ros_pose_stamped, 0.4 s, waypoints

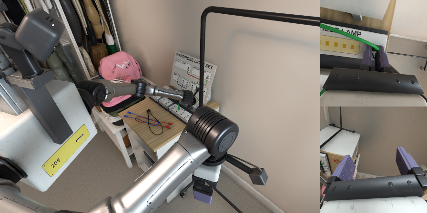R 603 12 496, 0 0 -100, 0 -100 0, 94. L 382 776 65, 27 50 -82, 88 -48 0, 12. Base. Camera 639 -239 937, -38 68 -63, 91 40 -12
right_pose: {position: {x: 0.6029, y: 0.0124, z: 0.4961}, orientation: {x: 1.000, y: 0.000, z: 0.000, w: 0.000}}
right_gripper: {position: 0.0940}
left_pose: {position: {x: 0.3817, y: 0.7765, z: 0.0651}, orientation: {x: -0.822, y: -0.485, z: -0.256, w: 0.152}}
left_gripper: {position: 0.0117}
base: {forward: 0.0000, left: 0.0000, turn_left: 0.000}

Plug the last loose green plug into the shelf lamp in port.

right_pose: {position: {x: 0.6031, y: 0.0126, z: 0.4962}, orientation: {x: 1.000, y: 0.000, z: 0.000, w: 0.000}}
left_pose: {position: {x: 0.3826, y: 0.7765, z: 0.0661}, orientation: {x: -0.822, y: -0.485, z: -0.258, w: 0.152}}
left_gripper: {position: 0.0257}
base: {forward: 0.0001, left: 0.0000, turn_left: 0.000}
